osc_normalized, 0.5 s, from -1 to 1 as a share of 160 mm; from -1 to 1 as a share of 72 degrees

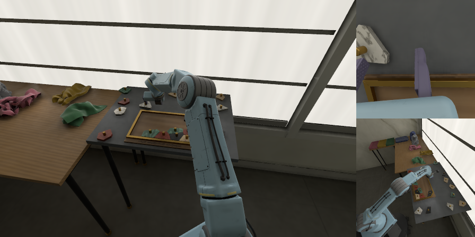R 783 -130 884, 42 -22 -88, -48 -88 -1, 72. Base. Head -27 40. Camera 16 146 1445, 68 -35 -64, -45 -89 0

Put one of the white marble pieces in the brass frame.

[0.245, 0.283, 0.102, 0.022, 0.037, -0.084, 0.42, 0.000, 0.000, 0.000, 0.000, 0.000]
